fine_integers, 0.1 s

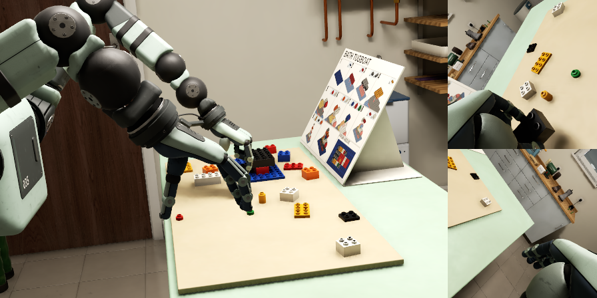R 464 -372 213, 0 0 -100, 98 21 0, 81, tips 13 -10 103, 18 89 104, 3 89 105, -11 90 102. L 523 207 74, 0 0 -100, -96 27 0, 16, tips 13 -19 104, 13 -57 105, 5 -38 53, -8 -35 48. Base. Camera 496 -1109 490, 0 96 -27, 100 -2 -8
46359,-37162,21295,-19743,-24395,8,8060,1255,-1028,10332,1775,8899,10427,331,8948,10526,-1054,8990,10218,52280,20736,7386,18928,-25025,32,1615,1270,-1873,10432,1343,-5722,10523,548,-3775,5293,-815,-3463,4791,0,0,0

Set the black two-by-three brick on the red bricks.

46353,-37160,21305,-19743,-24395,-4,8060,1252,-1025,10333,1776,8897,10428,329,8946,10527,-1056,8988,10219,52179,20747,7424,18933,-25026,35,68,1480,-3777,9925,1566,-3958,9962,548,-3732,5342,-814,-3568,4682,0,14,1
